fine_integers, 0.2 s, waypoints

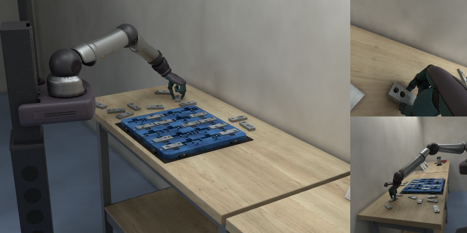R 611 473 11, 0 0 -100, 97 -25 0, 13, tips 15 27 124, 15 65 125, 7 44 63, -10 42 57, -20 36 59. Base. Camera -11 -1737 810, 25 90 -37, 96 -26 0
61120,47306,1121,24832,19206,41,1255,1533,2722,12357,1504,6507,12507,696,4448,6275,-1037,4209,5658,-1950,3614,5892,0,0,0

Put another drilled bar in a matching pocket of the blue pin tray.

61113,47329,1418,24832,19207,45,0,1970,6705,10459,2409,2299,10159,695,4457,6277,-1064,4220,5612,-1832,3530,5963,-1,14,-1
